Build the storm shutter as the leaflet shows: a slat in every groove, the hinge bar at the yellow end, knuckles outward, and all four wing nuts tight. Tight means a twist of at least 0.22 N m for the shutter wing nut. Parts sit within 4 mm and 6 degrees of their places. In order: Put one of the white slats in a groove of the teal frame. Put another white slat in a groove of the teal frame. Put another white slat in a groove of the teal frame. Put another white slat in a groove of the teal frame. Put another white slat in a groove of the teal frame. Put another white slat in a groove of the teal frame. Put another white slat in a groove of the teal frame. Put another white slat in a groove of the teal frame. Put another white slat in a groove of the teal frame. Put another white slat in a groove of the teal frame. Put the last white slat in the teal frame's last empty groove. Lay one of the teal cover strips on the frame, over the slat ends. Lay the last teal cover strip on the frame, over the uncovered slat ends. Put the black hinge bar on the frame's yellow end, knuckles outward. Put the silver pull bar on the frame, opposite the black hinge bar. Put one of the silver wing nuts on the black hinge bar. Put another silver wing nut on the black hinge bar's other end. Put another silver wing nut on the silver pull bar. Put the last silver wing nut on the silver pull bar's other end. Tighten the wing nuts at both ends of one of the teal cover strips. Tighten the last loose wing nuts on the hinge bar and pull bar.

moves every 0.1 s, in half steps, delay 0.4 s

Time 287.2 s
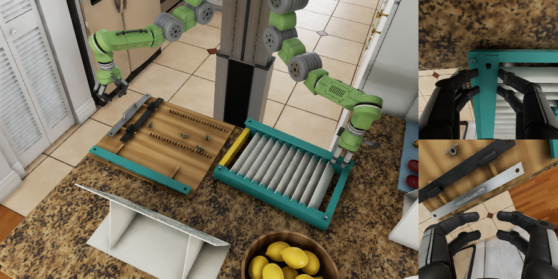C546 R410736533500600500422500437027t518479630i518522631m482522631r482479631e464685586 L628743461496600502448500414028t519521646i518478646m482478646r482522646e596689528

hold
L506500513
L514502523501500502500
L518506530
L518508532501500502500
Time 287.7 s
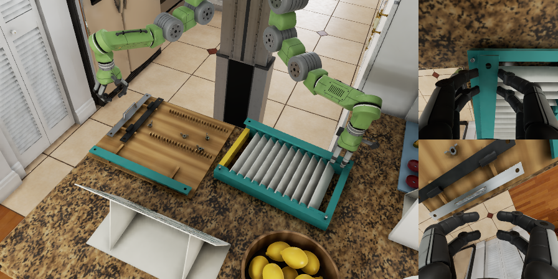C546 R410736533500600500422500437027t518479630i518522631m482522631r482479631e464685586 L627743462496600502448500414028t519521646i518478646m482478646r482522646e596689528

L512510524
L504512513
hold
hold
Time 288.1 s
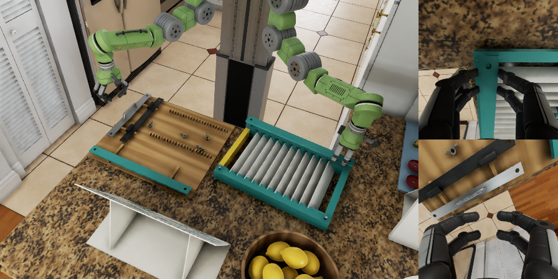C546 R410736533500600500422500437027t518479630i518522631m482522631r482479631e464685586 L630744466495600503448500414028t519521646i518478646m482478646r482522646e596691532

hold
L501498502
hold
hold
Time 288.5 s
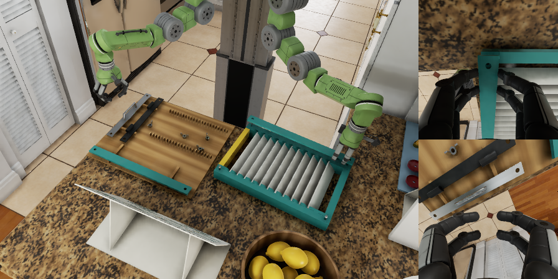C546 R410736533500600500422500437027t518479630i518522631m482522631r482479631e464685586 L631746468495600503448500414028t519521646i518478646m482478646r482522646e596691533

L499500504501500502500
L499502504
L499506504
L501506504
L499506504
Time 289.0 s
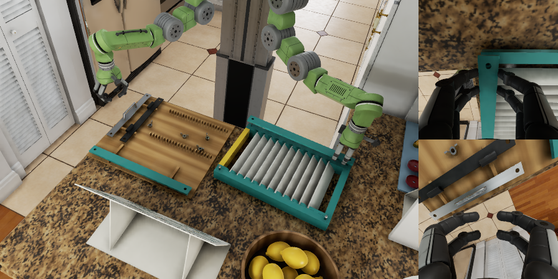C546 R410736533500600500422500437027t518479630i518522631m482522631r482479631e464685586 L632746468495600503448500414028t519521646i518478646m482478646r482522646e596691533

L499504504500498500500
L497504505
L499502503500500500500
L499500503500504500500
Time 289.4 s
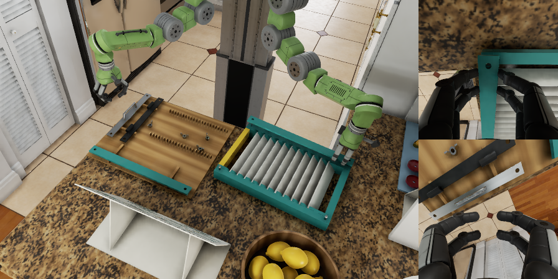C546 R410736533500600500422500437027t518479630i518522631m482522631r482479631e464685586 L632748468495600503448500414028t519521646i518478646m482478646r482522646e596692533

L499498503500502500500
L499498503499498498500
L499500504
L499502504500502500500r500473488
